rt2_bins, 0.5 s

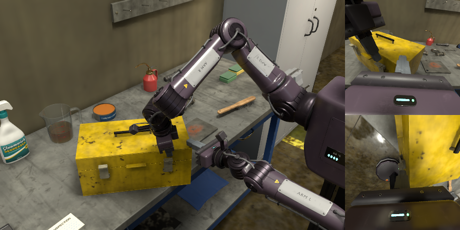R 398 -485 185, -28 -2 -96, -61 -77 20, 0. L 319 -456 198, -5 -99 -14, -100 5 0, 0. Camera 1019 107 904, -61 -57 -55, -68 73 0

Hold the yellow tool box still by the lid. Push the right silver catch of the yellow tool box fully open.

0 129 129 110 128 128 128 252 128 127 120 128 127 128 255
